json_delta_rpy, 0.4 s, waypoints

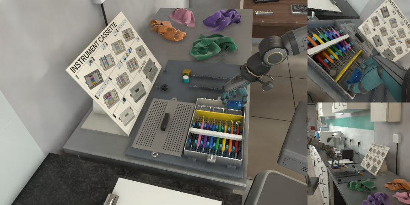R 355 162 65, -13 -4 -99, 95 29 -14, 26, tips 13 12 105, 13 64 105, 5 37 53. Base. Camera 189 779 642, 48 -57 -67, -82 -56 -11

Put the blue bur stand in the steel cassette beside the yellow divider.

{"arm": {"position": {"x": 0.3, "y": 0.1, "z": -7.8}, "rotation": {"roll": 0.0, "pitch": 0.5, "yaw": 0.0}, "grip": 0.13, "thumb": {"thumb_x": 0.8, "thumb_y": 10.8, "thumb_z": -1.2}, "index": {"index_x": 0.9, "index_y": -10.5, "index_z": -0.9}, "middle": {"middle_x": 0.0, "middle_y": 0.1, "middle_z": 0.0}}, "base": {"forward": 0.1, "left": 0.0, "turn_left": 0.0}}
